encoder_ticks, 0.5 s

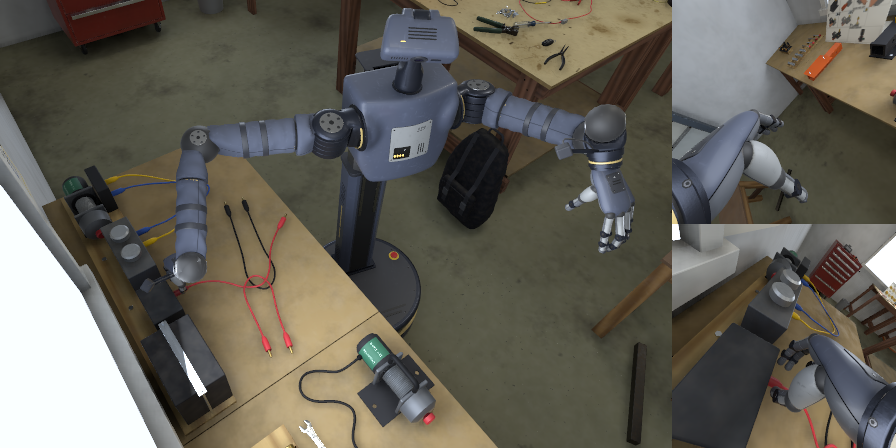R joints 75 103 -99 88 -106 98 -24, 193 -701 88, 2 -7 -100, -98 -22 0, 34, tips 15 22 124, 24 71 125, 6 71 125, -10 40 66, -22 39 60. L joints 100 31 -55 87 65 -107 45, 586 170 461, 0 0 -100, -100 0 0, 96, tips 15 12 123, 21 -106 124, 4 -106 125, -13 -107 122, -28 -104 102. Torso joints 752. Base. Camera 962 -593 1248, -56 26 -79, 36 93 5
2902,3215,923,3049,845,3165,1772,34,15,22,124,24,71,125,6,71,125,-10,40,66,-22,39,60,3183,2406,1424,3043,2787,825,2559,96,15,12,123,21,-106,124,4,-106,125,-13,-107,122,-28,-104,102,752,0,0,2048

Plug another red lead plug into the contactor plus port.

2905,3235,955,3080,841,3201,1773,34,15,22,124,23,71,125,6,71,125,-10,40,66,-21,40,59,3183,2406,1424,3043,2787,825,2559,96,15,12,123,21,-106,124,4,-106,125,-13,-107,122,-28,-104,102,752,0,0,2048
